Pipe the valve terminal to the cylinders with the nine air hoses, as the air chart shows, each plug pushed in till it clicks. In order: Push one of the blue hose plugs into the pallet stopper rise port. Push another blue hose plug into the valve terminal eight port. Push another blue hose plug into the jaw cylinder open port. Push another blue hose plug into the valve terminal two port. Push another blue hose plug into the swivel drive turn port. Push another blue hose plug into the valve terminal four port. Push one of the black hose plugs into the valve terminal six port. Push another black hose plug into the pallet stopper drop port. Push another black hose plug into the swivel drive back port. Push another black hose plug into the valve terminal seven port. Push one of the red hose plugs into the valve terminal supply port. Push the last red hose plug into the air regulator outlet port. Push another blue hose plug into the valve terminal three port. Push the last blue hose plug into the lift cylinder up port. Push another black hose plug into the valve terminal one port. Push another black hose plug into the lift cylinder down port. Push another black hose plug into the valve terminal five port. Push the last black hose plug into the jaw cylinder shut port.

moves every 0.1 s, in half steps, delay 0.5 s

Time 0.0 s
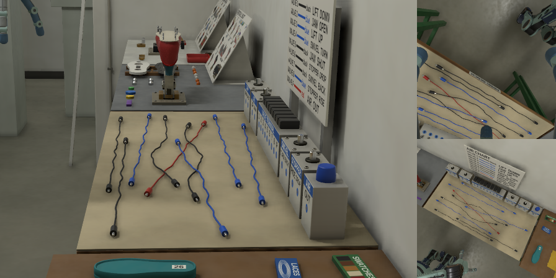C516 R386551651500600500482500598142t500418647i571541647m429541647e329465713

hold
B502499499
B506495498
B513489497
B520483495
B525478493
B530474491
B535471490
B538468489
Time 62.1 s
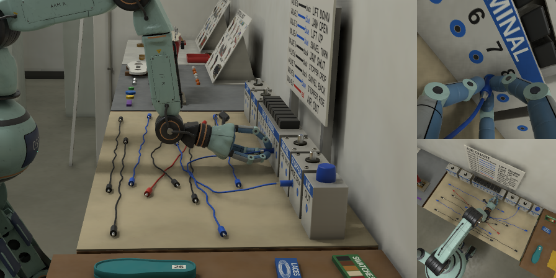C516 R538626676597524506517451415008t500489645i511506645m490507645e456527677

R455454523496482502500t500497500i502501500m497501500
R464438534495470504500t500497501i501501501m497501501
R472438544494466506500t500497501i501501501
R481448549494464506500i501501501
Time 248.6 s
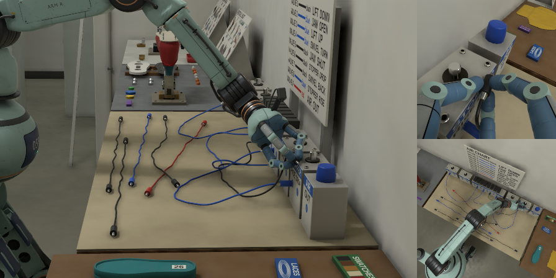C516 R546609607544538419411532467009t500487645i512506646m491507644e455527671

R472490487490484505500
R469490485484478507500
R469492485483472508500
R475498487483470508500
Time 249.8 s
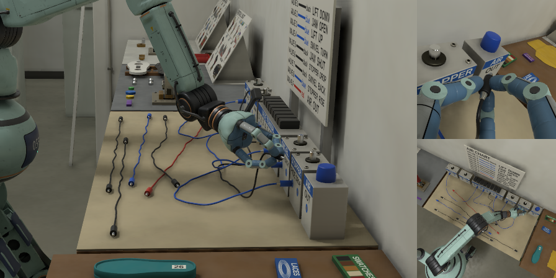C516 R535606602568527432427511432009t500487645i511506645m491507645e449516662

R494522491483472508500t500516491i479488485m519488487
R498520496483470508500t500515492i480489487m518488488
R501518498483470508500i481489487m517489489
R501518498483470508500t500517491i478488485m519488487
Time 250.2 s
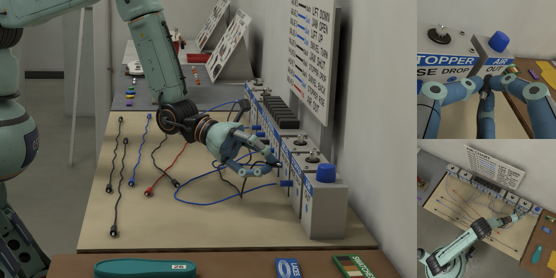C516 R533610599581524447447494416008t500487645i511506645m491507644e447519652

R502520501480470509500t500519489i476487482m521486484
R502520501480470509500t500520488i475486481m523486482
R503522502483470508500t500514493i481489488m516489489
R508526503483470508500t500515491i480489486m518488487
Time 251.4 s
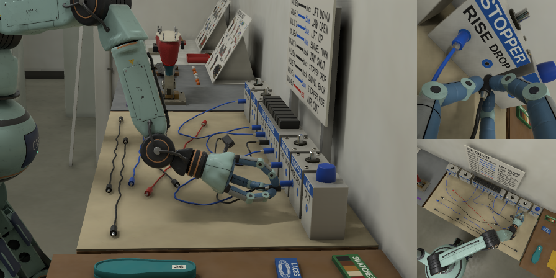C516 R535624600596528494508454412008t500487645i511506646m491507644e442533635

hold
hold
R502498501
hold
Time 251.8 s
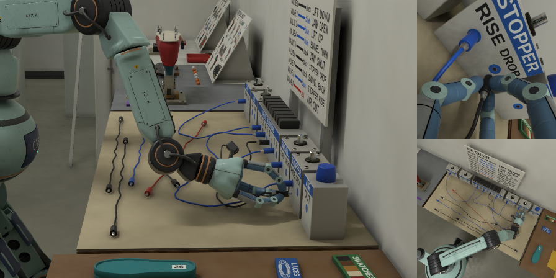C516 R539626600595530500515451414008t500487645i511506646m491507644e442536634

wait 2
R504500498
R506498494499498502500
R508498495499496502500
R508498495
R508498498500498500500
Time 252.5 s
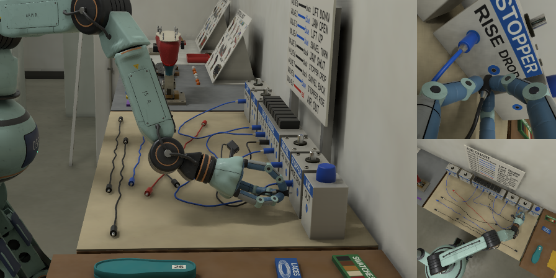C516 R539626600595530500515451414008t500487645i511506646m491507644e442536634

R509500501
R508502503
R508500503
R507500500
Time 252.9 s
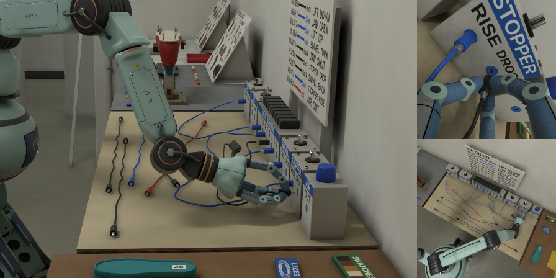C516 R540626599595531501517450415008t500487645i511506646m491507644e442537634

R508502498t500516491i480489486m518488487
R509502501t500518490i477487484m520487485
R509502501t500520489i475486482m523486483
hold
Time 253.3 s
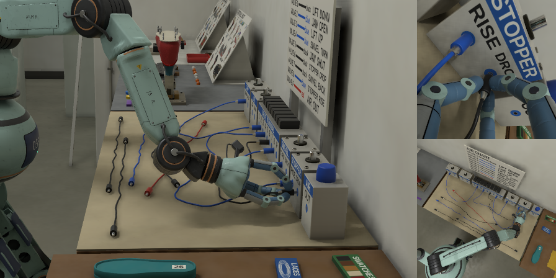C516 R542626600595531502518450415008t500487645i511506645m491507645e442538634

R507502500
hold
hold
R511500502
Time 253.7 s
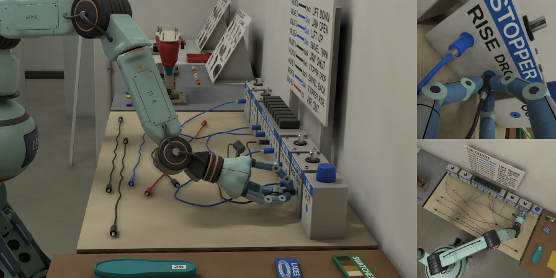C516 R543626600595531502518450415008t500487645i511506645m491506644e442539634

R512500503
R513498501
R513498501
R516498501
hold
R512500500
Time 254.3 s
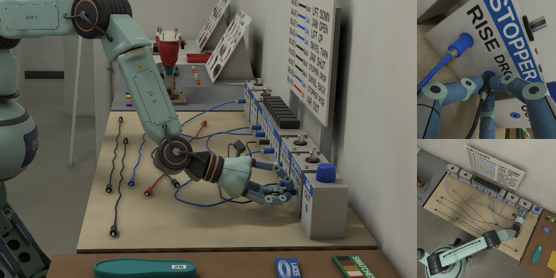C516 R543626600595531502518450415008t500487645i511506645m491506644e442539635

R512498500500500500500
hold
hold
R509498501
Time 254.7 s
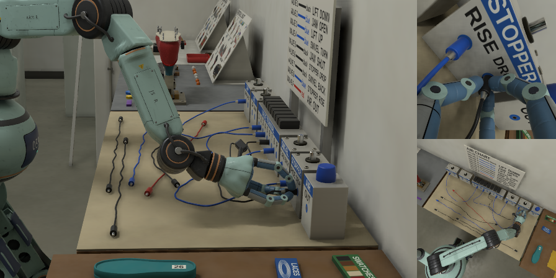C516 R544625600595531502518450415008t500487645i510505645m491506644e443539635

R506498502
R503498499
R500498500
R498498499
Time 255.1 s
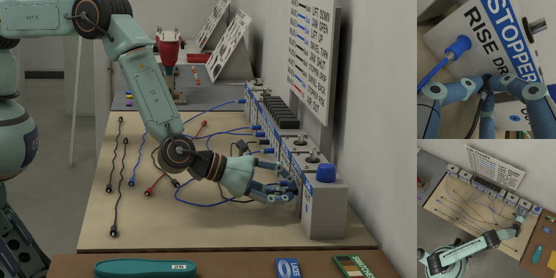C516 R544625600595531502518451415008t500487645i510505645m491506644e443539635

R498498499
hold
R498498499
hold
hold
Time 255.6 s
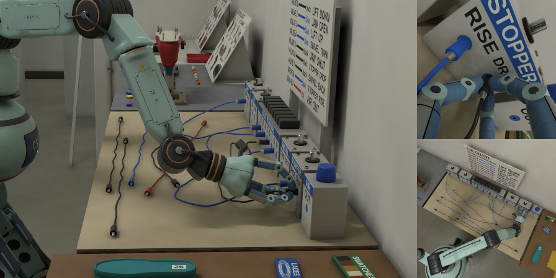C516 R544625600595531502518451415008t500487646i510505645m491506644e443538635

hold
R496498500
R494498498
hold
R493500500
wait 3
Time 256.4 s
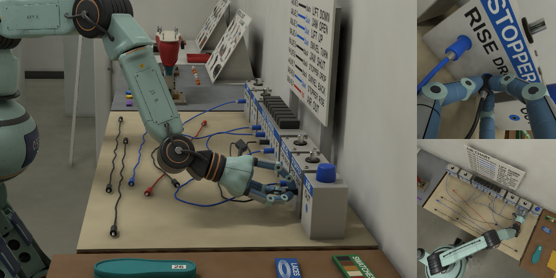C516 R544625600595531502518450415008t500487646i510505645m491506644e442538635

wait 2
R497502498t500518489i477487483m520487485
R498502499t500509495i488494492m510493493
R489502498t500498499i501501499m497500500
R479500496t500494501i506504501m492503502
R460490496i506504501m492503502
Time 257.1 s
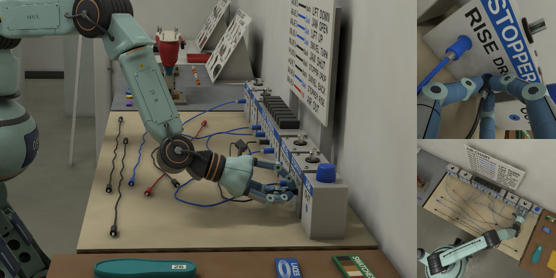C516 R544625600595531502518450415008t500487646i511506646m491507645e443538635

R450472497502506501500t500495501i506504501m493503502
R460448508502518504500t500498501i502502501m497501501
R472430522503528507500t500500501
R474436531505532508500t500501500i499499500m501500500
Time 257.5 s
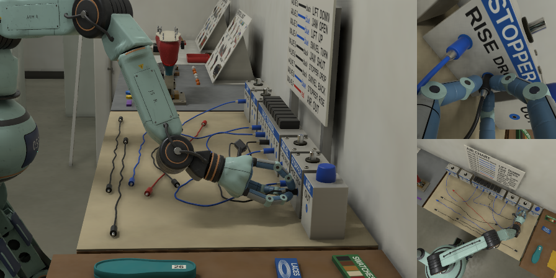C516 R542625600595531502518450415013t500484646i513507646m489507645e442537634

R470456533506534506500
R466478535506536506500
R458494540506536509500
R451502545506536509500
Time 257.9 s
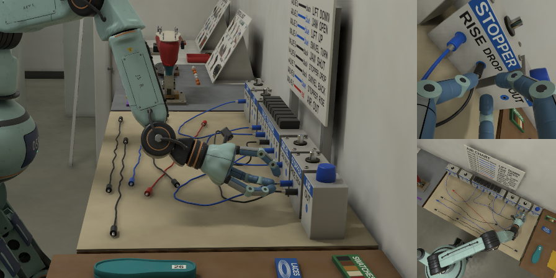C516 R533615601594533490508452413024t500480647i517510647m483510647e440520638

R449502548505536508500
R443502554505538508500
R442502555505538508500
R439504556505538508500
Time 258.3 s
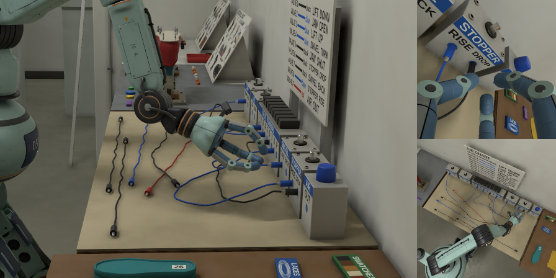C516 R526609607588538471490456411022t500481647i517509647m484510647e439509648

R439508556505536508500
R437512555505536508500
R437516555505538508500
R436518557505538508500
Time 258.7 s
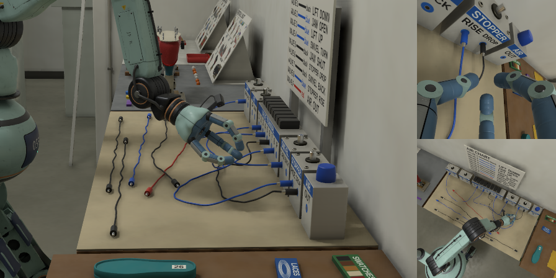C516 R512609618573545448466458416022t500481647i517509647m484510647e440499664

R439522556505536508500
R445540550505534508500
R454558540503528507500
R469562527502520504500
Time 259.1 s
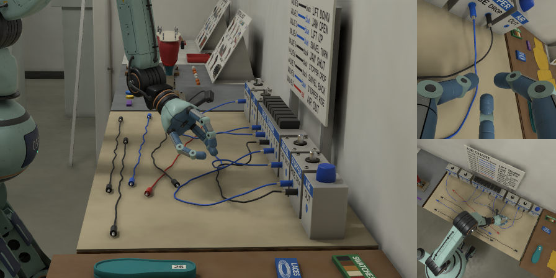C516 R498612629555550433446459426022t500481647i517509647m484510647e441496677

R480558521503514502500
R487544513502508501500
R493526507502504501500
R496512502
